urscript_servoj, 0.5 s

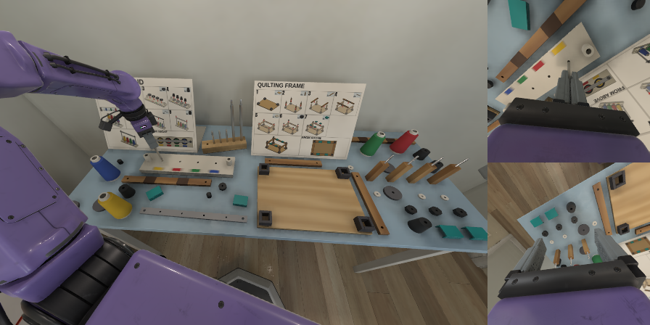R joints 150 60 45 78 65 132 141, 491 -462 1061, 0 0 -100, 0 100 0, 94. L joints 164 25 -24 99 0 -67 -36, 439 493 919, 0 0 -100, 55 84 0, 6. Torso joints 630. Base. Camera 123 25 1342, 61 21 -76, 32 -95 0
servoj([2.6104, 1.0544, 0.7819, 1.3604, 1.1295, 2.3085, 2.4598]) # right
rq_move(0) # right
servoj([2.8660, 0.4307, -0.4199, 1.7305, 0.0053, -1.1678, -0.6240]) # left
rq_move(239) # left
set_torso([0.630])
set_base([0.000, 0.000, 0.0000])

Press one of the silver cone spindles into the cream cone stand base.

servoj([2.8533, 0.4383, -0.4211, 1.7358, -0.0052, -1.1434, -0.6318]) # left
rq_move(255) # left
set_base([0.000, 0.000, -0.0002])
